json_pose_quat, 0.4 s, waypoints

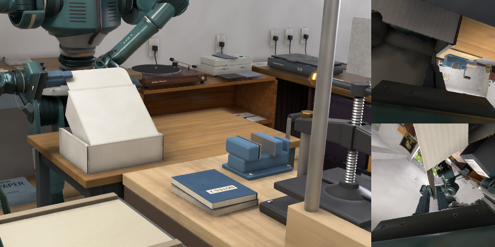R 410 -233 226, 3 100 1, -60 2 -80, 18. L 464 -41 130, 89 -3 -45, 0 100 -5, 2. Base. Camera 1926 -918 561, -78 57 -27, 58 81 4
{"right": {"position": [0.410, -0.233, 0.226], "rotation": [0.676, -0.665, 0.235, 0.214], "gripper": 0.018}, "left": {"position": [0.464, -0.041, 0.130], "rotation": [0.524, -0.012, 0.851, -0.023], "gripper": 0.002}, "base": [0.000, 0.000, 0.000]}

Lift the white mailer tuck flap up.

{"right": {"position": [0.410, -0.234, 0.226], "rotation": [0.676, -0.665, 0.235, 0.213], "gripper": 0.009}, "left": {"position": [0.464, -0.041, 0.129], "rotation": [0.524, -0.014, 0.851, -0.026], "gripper": 0.004}}
